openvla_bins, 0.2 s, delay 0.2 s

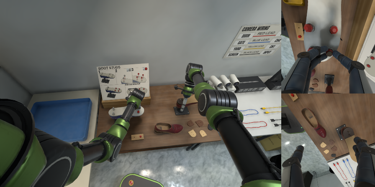R 292 51 903, 0 61 80, 28 -76 58, 126, tips 0 -75 146, 12 74 147, -12 74 147. L -23 98 1027, 1 63 78, -8 -77 63, 11, tips 0 20 145, 12 -9 146, -12 -8 147. Base. Camera 1841, 0 -60 -80

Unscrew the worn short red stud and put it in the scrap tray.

128 128 128 128 128 128 255 128 128 128 128 128 128 128 128 128 128 128 128 127 77 59 0 128 123 126 128 129 127 128 132 127 128 128 128
